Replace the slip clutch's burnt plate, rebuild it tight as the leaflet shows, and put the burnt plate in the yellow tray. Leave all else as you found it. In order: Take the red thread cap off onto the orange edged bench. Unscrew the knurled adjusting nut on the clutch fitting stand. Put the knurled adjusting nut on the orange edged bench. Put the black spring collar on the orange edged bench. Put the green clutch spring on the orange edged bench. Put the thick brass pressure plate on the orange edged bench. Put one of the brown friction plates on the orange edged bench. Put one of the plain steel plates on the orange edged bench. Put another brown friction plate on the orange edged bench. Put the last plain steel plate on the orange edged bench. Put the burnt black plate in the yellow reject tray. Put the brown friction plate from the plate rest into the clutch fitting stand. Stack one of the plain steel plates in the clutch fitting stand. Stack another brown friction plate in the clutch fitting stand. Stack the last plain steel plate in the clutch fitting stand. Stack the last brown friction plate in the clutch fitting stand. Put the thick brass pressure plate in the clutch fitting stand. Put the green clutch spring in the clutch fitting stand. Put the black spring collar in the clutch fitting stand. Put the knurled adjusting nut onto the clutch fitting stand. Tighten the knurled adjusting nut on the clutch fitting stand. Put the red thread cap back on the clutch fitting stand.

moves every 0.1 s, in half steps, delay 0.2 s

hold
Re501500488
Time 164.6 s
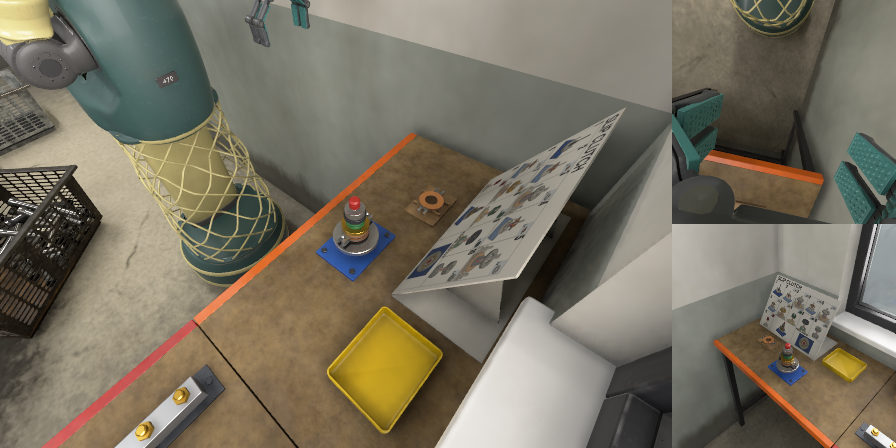C552 R464576456500600500570500571112e362454450

Re502502470
hold
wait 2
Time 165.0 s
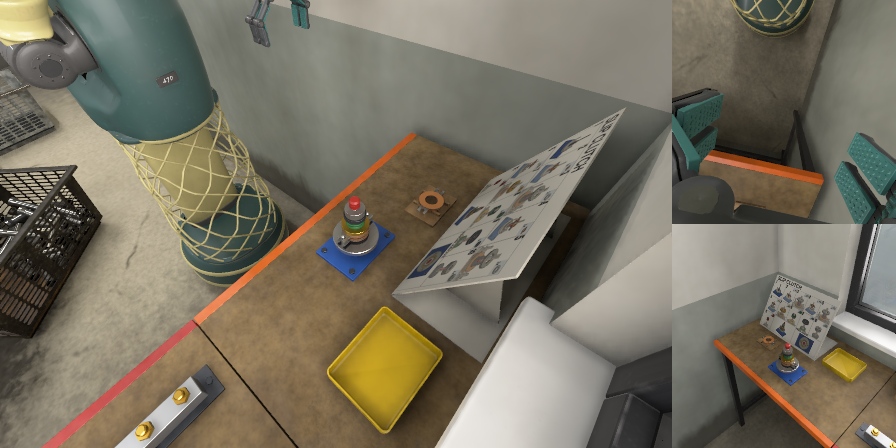C552 R464576456500600500570500571112e363454446

hold
B505500500
B514500500
B525500500
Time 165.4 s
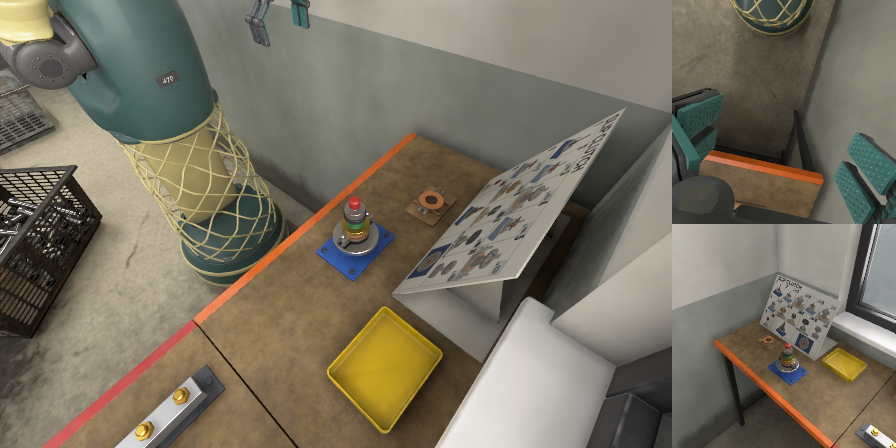C552 R464576456500600500570500571112e363454445

B536500500
B545500500
B553500500
B559500500
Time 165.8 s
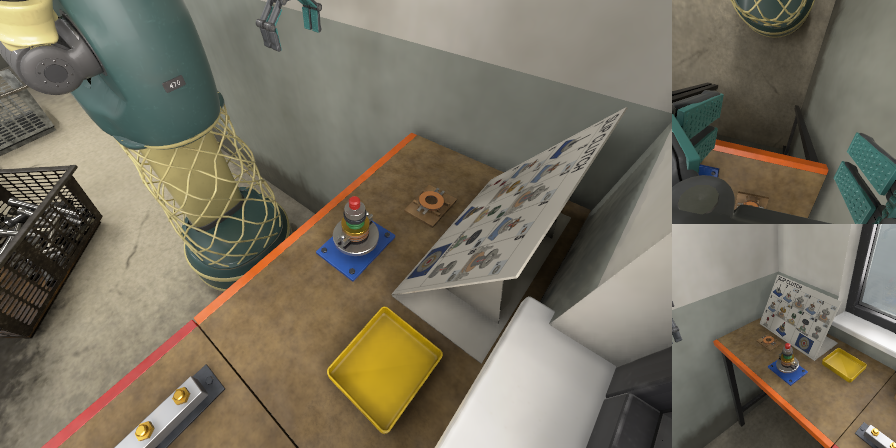C552 R473576447500600500570500571112e370454439

B563500500
B565500500
B565500500
B561500500
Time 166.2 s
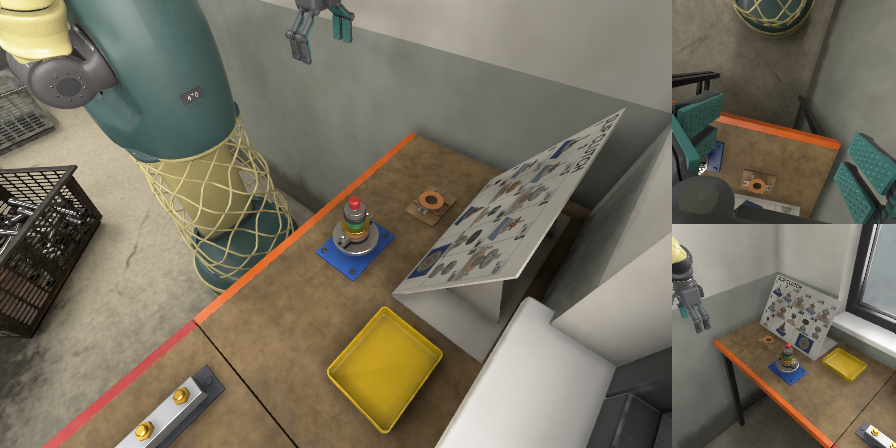C552 R492576428500600500570500571112e388454421

B556500500
B548500500
B539500500
B529500500
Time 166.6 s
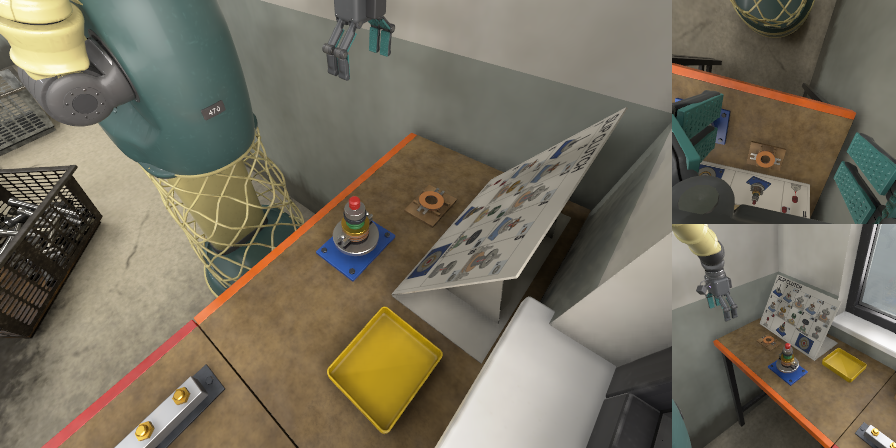C552 R512576408500600500570500571112e411454398

B518500500
hold
hold
hold
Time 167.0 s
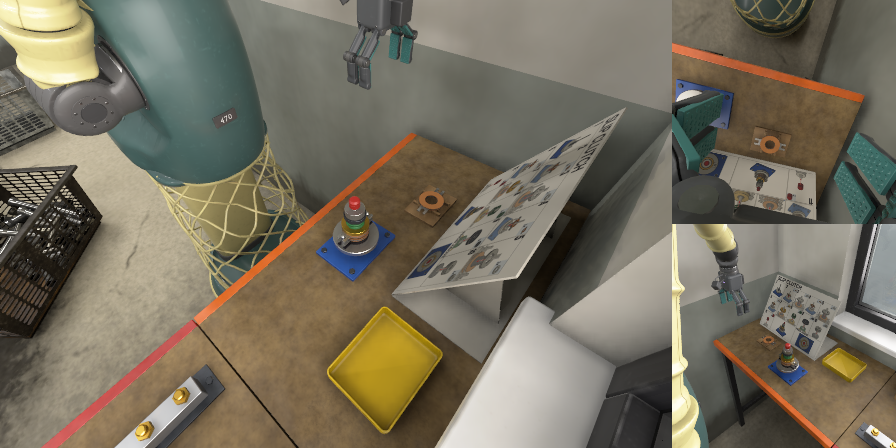C552 R519576402500600500570500571112e417454392

hold
hold
hold
hold
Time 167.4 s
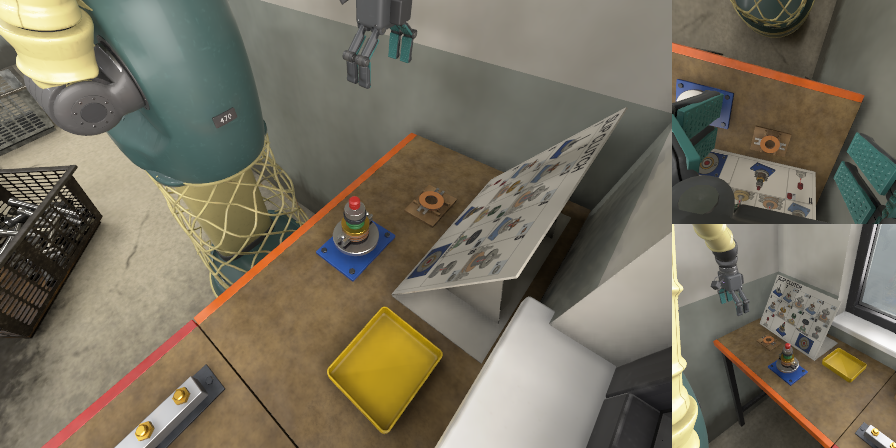C552 R518576402500600500570500571112e417454392

hold
hold
R498502496500504500500e498500492
R495504490500510500495e499500482
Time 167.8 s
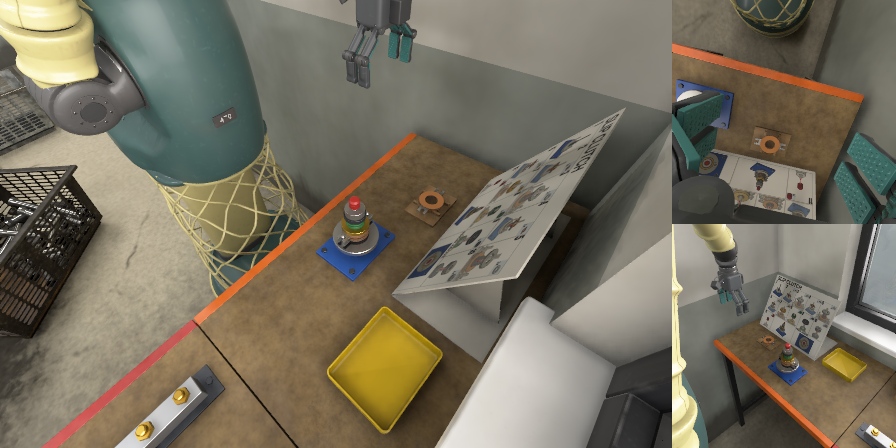C552 R518576402500600500570500571112e416454392

R491508477500520500500e498500472
R490514467500526500492e498502466
R488514463500530500500e496502464
R488512461500532500496e494502464
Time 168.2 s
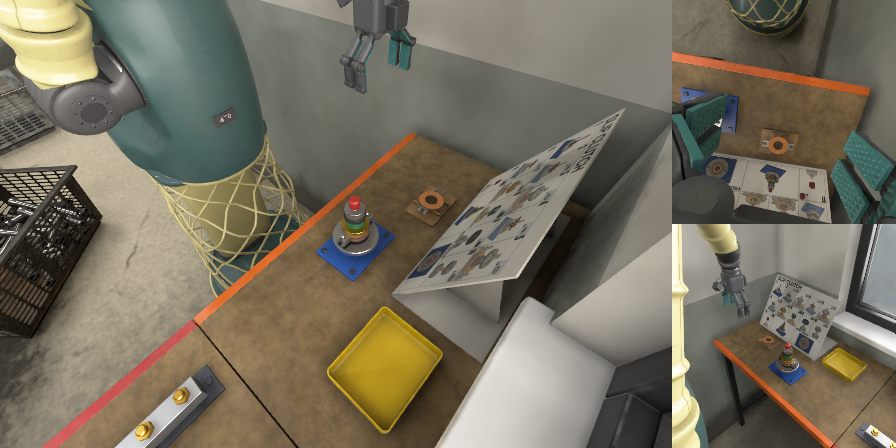C552 R516578398500600500579500561102e416455387

R490512459500532500500e496504464
R490514457500532500496e496504466
R490514459500532500500
R488512463500534500496e498498502
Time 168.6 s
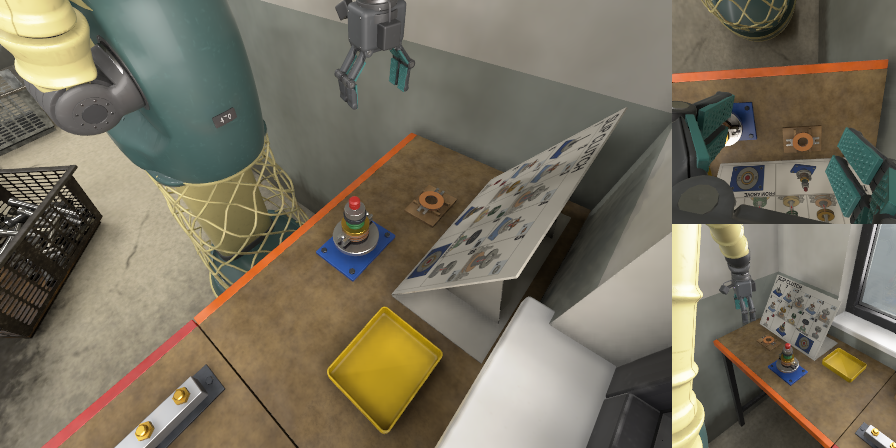C552 R514581389500600500592500540094e415455379

R488510465498534500500
R486512463498532500496e496498496
R486514461500532500500
R486514457500532500496
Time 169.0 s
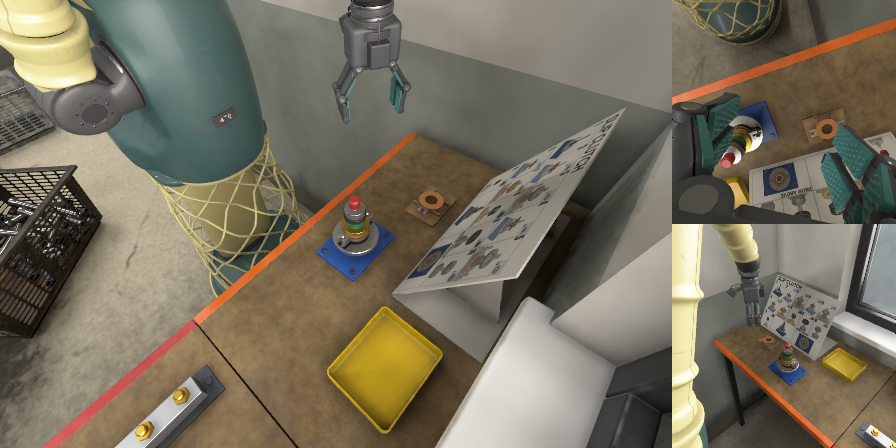C552 R511584381500600500599500515085e414455379

R488514459500532500500
R490514461500532500495
R490514459498532500500
R488514459498532500496
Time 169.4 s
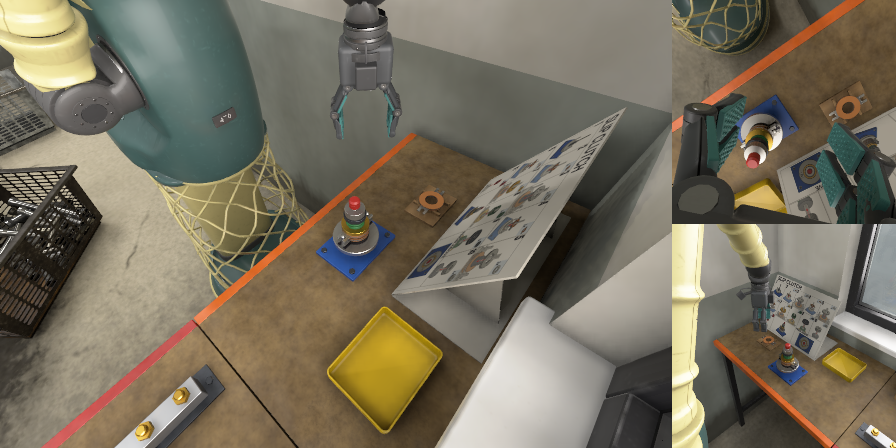C552 R509586373500600501600500493078e414455379

R488512465500532500500e504502506
R486512465500532500496
R486512459500532500500
R488510457500532500496e508502502
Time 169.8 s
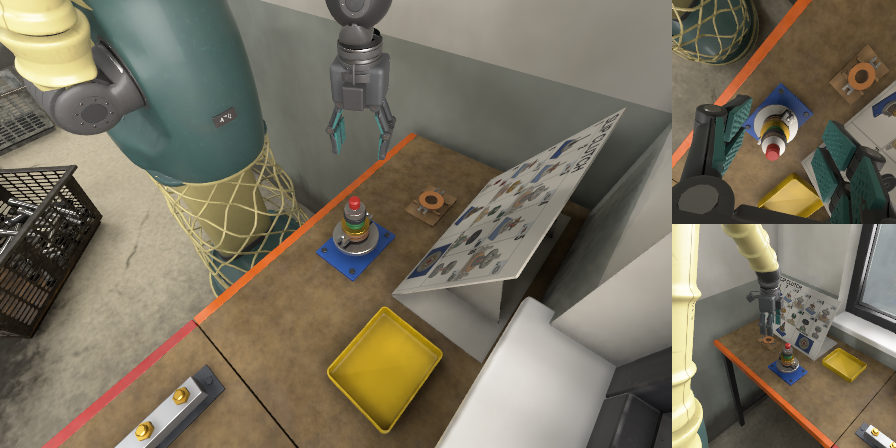C552 R506590363500600501594500465067e415455381

R490512461500534500500e507504488
R492514463498532502497e503506478
R492514465498530502500
R492512467500528500500
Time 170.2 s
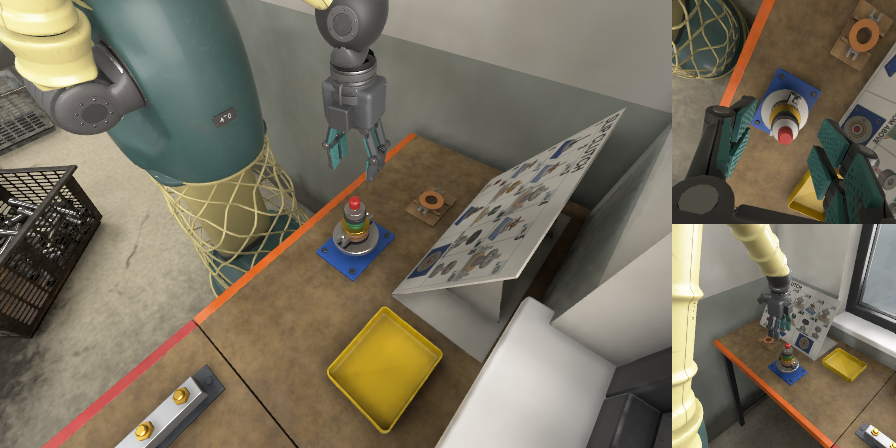C552 R504592355500600501584500445061e416455380

R493508478500522500500
R495506486498514500500
R496502492
R498500498500500500503
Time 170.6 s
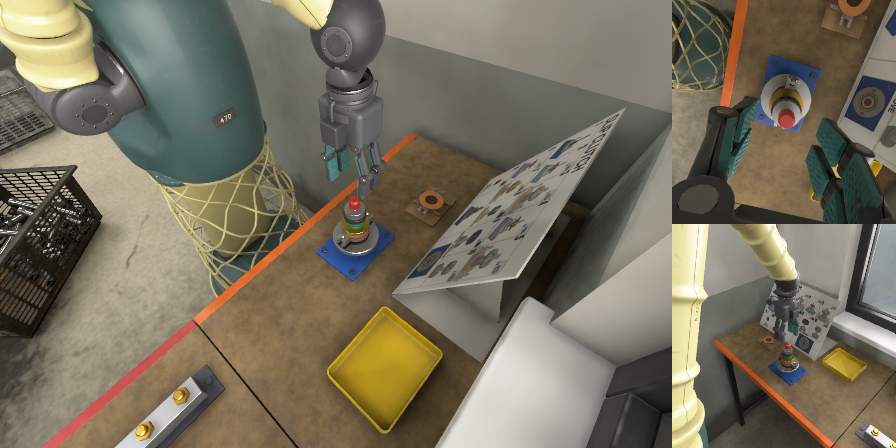C552 R502595349500600501572500431060e418457379

R500500500500500500503
R500500500500500500496
hold
hold
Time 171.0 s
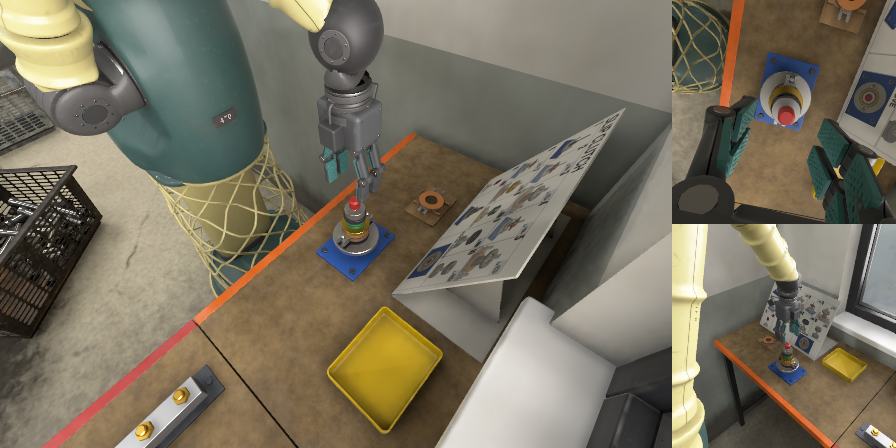C552 R502595348500600500571500430060e418457379

hold
R500506500500500500495
R502514498500498500484
R502526496
R502536496500496500494e521512483
